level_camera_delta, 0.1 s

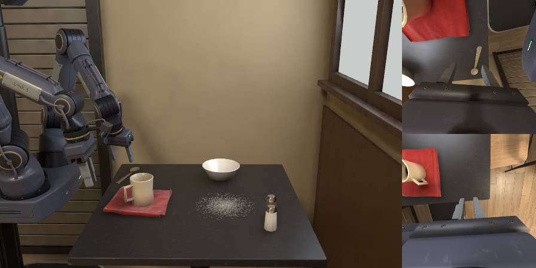R -312 442 1023, 18 98 0, -2 0 -100, 20. L -296 511 1393, 12 94 33, -94 0 34, 61. Camera 1365, 0 29 96, 100 1 0

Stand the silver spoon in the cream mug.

R500500500 L487535540499496501469
